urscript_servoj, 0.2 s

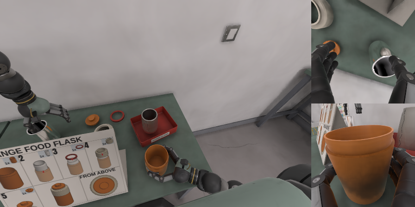R joints -43 31 -7 125 -27 15 99, 328 -76 64, 61 79 -9, 79 -61 0, 94, tips 0 -58 146, 23 53 146, 0 54 146, -23 54 146. L joints 121 45 -132 91 -70 21 62, 566 353 175, 0 0 -100, -34 94 0, 112, tips 0 66 145, 23 -64 146, 0 -64 147, -23 -64 147. Torso joints 729. Base. Camera 130 -19 656, 66 -17 -73, -25 -97 0
servoj([-0.7516, 0.5343, -0.1144, 2.1818, -0.4711, 0.2626, 1.7273]) # right
rq_move(65) # right
set_thumb([0.000, -0.058, 0.146]) # right
set_index([0.023, 0.053, 0.146]) # right
set_middle([0.000, 0.054, 0.146]) # right
set_ring([-0.023, 0.054, 0.146]) # right
servoj([2.1074, 0.7802, -2.3064, 1.5957, -1.2191, 0.3626, 1.0857]) # left
rq_move(28) # left
set_thumb([0.000, 0.066, 0.145]) # left
set_index([0.023, -0.064, 0.146]) # left
set_middle([0.000, -0.064, 0.147]) # left
set_ring([-0.023, -0.064, 0.147]) # left
set_torso([0.729])
set_base([0.000, 0.000, 0.0000])

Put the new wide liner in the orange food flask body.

servoj([-0.7516, 0.5341, -0.1146, 2.1828, -0.4710, 0.2613, 1.7274]) # right
rq_move(94) # right
set_thumb([0.000, -0.022, 0.144]) # right
set_index([0.023, 0.035, 0.146]) # right
set_middle([0.000, 0.034, 0.147]) # right
set_ring([-0.023, 0.035, 0.146]) # right
servoj([2.1051, 0.7874, -2.3153, 1.5709, -1.2195, 0.3671, 1.0547]) # left
set_base([0.000, 0.000, -0.0003])
